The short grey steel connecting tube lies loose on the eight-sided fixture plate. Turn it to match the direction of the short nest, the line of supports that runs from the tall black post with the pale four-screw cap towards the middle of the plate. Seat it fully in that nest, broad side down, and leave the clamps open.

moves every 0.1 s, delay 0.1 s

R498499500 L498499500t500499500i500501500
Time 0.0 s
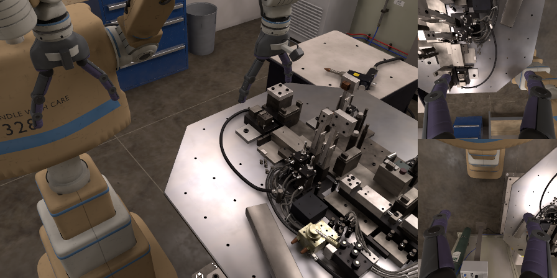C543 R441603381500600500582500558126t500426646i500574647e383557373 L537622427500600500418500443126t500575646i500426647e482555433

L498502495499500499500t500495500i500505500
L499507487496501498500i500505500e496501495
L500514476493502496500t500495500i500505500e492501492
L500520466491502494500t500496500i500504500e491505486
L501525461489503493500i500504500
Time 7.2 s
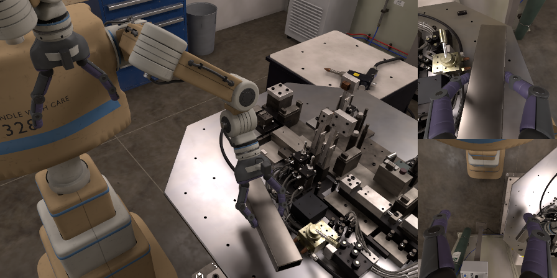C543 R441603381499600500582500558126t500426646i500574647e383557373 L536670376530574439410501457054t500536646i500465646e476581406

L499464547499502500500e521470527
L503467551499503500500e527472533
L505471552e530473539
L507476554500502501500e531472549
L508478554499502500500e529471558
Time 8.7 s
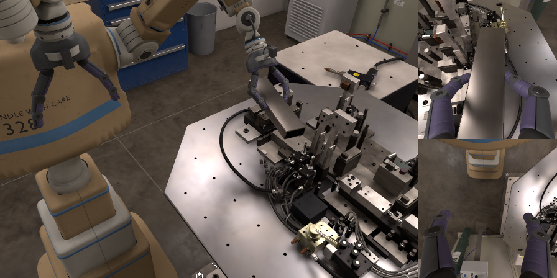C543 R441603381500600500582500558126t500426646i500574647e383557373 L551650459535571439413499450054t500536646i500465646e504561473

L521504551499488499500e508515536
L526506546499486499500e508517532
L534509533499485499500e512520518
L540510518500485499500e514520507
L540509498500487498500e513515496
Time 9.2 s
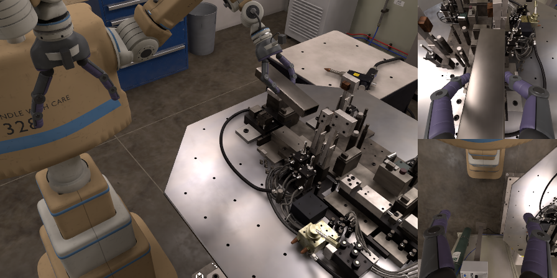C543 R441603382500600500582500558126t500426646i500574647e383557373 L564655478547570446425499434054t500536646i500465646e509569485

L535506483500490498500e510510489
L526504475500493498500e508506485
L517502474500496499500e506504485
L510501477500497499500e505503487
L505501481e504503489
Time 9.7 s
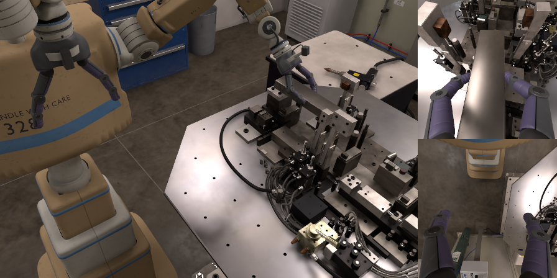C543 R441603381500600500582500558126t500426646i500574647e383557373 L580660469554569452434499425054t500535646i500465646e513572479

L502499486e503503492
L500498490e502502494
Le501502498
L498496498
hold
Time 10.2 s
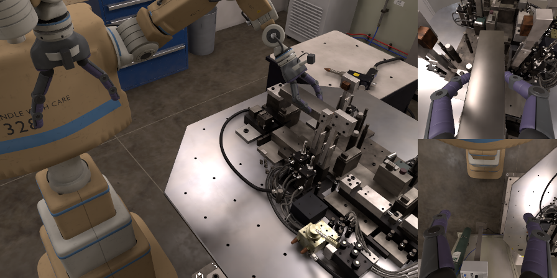C543 R441603381499600500582501558126t500426646i500574647e383557373 L582662464555569453435500424054t500535646i500465646e513572476

hold
hold
hold
L497495501
hold
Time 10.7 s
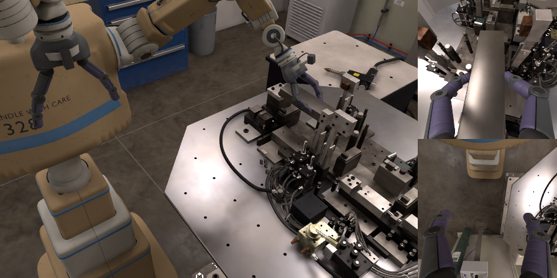C543 R441603381499600500582500558126t500426646i500574647e383557373 L582661464555569453435500424054t500535646i500465646e513572475

hold
hold
L498497500500500499500
L497499500500502497500
L497501500501504494500
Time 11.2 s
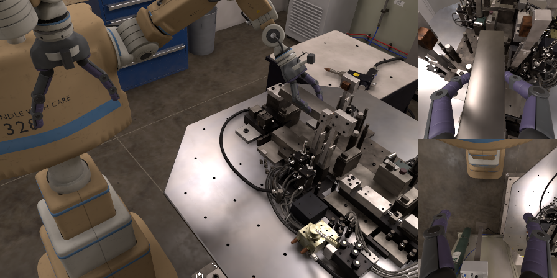C543 R441603381499600500582500558126t500426646i500574647e383557373 L582662464556568453435501424054t500535646i500465646e513572476

L496502501501506491500
L496502501501507490500
L496502501501508490500
L497502501501506492500
L497502501501504494500
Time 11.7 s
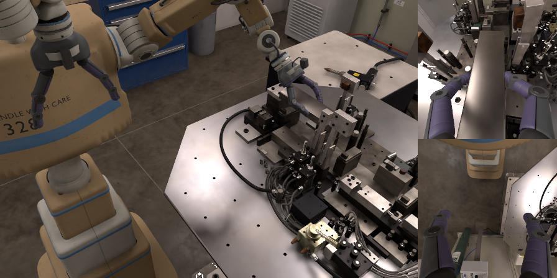C543 R441603381499600500582500558126t500426646i500574647e383557373 L581665464560561448427513432054t500535646i500465646e516577480

L497501501
L497501501500501499500
L497502501
L497502501
L497501501
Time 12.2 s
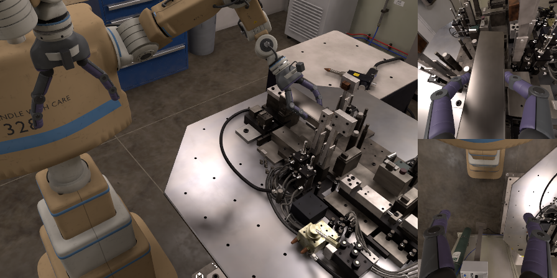C543 R441603381499600500582500558126t500426646i500574647e383557373 L581667464560560447427515434054t500536646i500465646e517580482

L498501501
L497501501
L497500500
L496500500
L496500500
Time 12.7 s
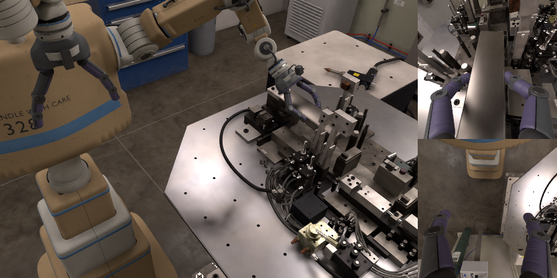C543 R441603381499600500582500558126t500426646i500574647e383557373 L581670464560560447426515434054t500536646i500465646e518582482

L496501501499500500500
L497502501498500502500
L498502501497500504500
L498502501496500505500
L498502501496500505500
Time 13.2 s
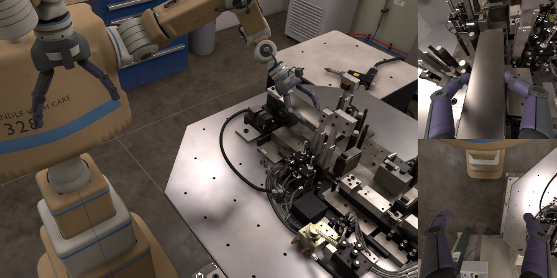C543 R441603381499600500582500558126t500426646i500574647e383557373 L581672464558560445426510433054t500535646i500465647e518584484

L498502501496500505500
L499503501497500505500
hold
hold
hold
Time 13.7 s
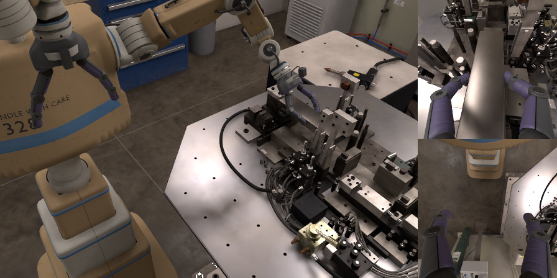C543 R440603381499600500582500558126t500426646i500574647e383557373 L581673464554561442425502433054t500535646i500464647e519586487

L498497501500500500500
hold
hold
L498497500
L497496501
hold
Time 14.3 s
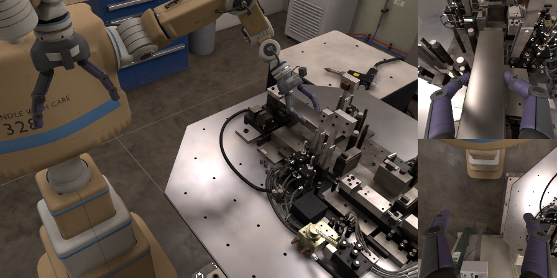C543 R441603381499600500582500558126t500426646i500574647e383557373 L581673464553561442425502433054t500535646i500465647e518586486

hold
L498496500
L497496501
hold
hold
L498496500
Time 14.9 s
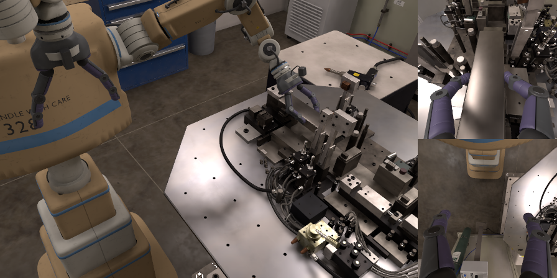C543 R441603381499600500582500558126t500426646i500574647e383557373 L581673465553561442425502433054t500535646i500465647e518586486

L499498500t500479494i500532490
Lt500492499i500513498
L498498500t500501500i500499500
Lt500503500i500497500
Lt500505500i500496500
Lt500510500i500491500
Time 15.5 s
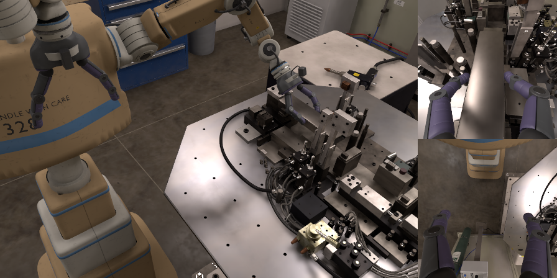C543 R441603381499600500582500558126t500426646i500574647e383557373 L581673464554561441425502433060t500538646i500461647e518586487

L498498501t500508500i500491500
Li500490500
Lt500501500i500490499
hold
Li500490499
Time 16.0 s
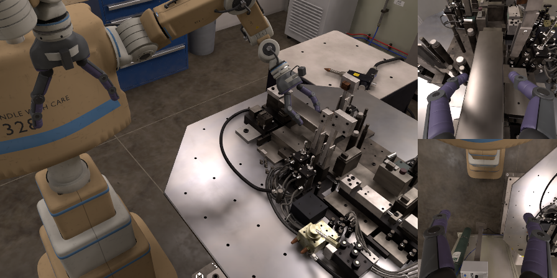C543 R441603381499600500582500558126t500426646i500574647e383557373 L581673465554561442425502433077t500546646i500452646e518586487

L498495501i500498500
L497491502i500503500
L494481502i500505501
L491471503
L484462502500497501500
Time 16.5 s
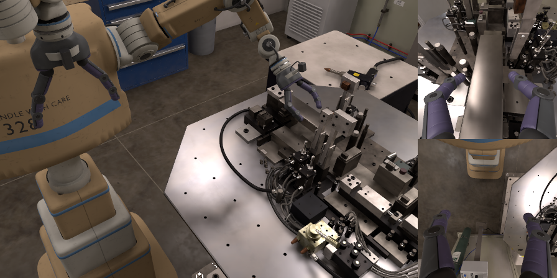C543 R441603381499600500582500558126t500426646i500574647e383557373 L578665466554561442426502433075t500546646i500454647e517581484

L477458501500494501500
L468460498500491500500e479461478
L462466497500490500500e476464478
L460475498500490500500e478471481
L465485499500493500500e484481488
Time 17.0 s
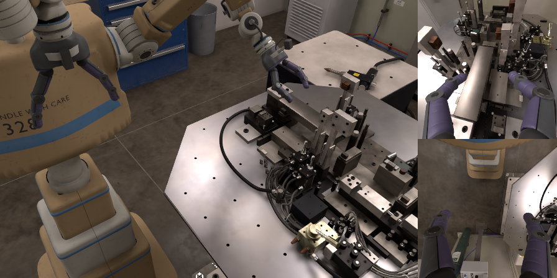C543 R440603381499600500582501558126t500426646i500574647e383557373 L562648465563561452438502422074t500546646i500455647e506563473

L473491500500495501500
L481495500500497501500
L489498500
L495498500
hold
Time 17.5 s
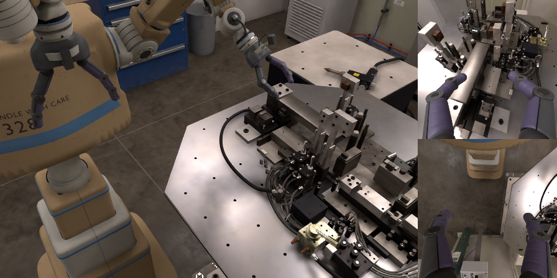C543 R441603381499600500582500558126t500426646i500574647e384557373 L556647465564562455441502419074t500546646i500455647e502559471

hold
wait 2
L498500501
hold
hold
L498498500
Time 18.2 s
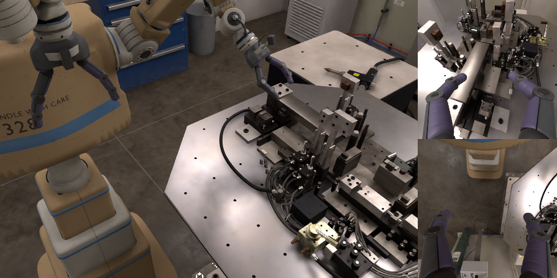C543 R441603381499600500582500558126t500426646i500574647e383557373 L556647465564562454441502419074t500546646i500455647e503559472

hold
hold
hold
hold
hold
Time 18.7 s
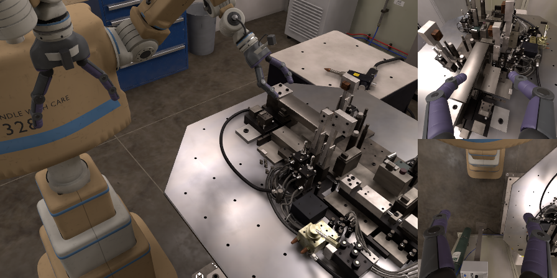C543 R441603381499600500582500558126t500426646i500574647e383557373 L556647465564562454441502419074t500546646i500455647e503559472

hold
hold
hold
hold
hold
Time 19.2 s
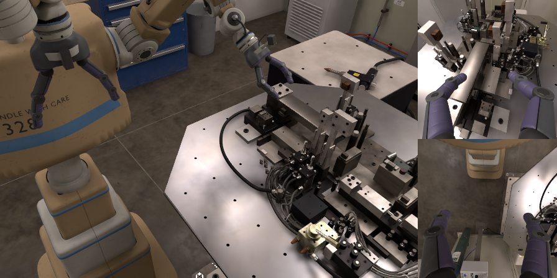C543 R441603381499600500582500558126t500426646i500574647e383557373 L556647465564562454441502419074t500546646i500455647e503559472

done
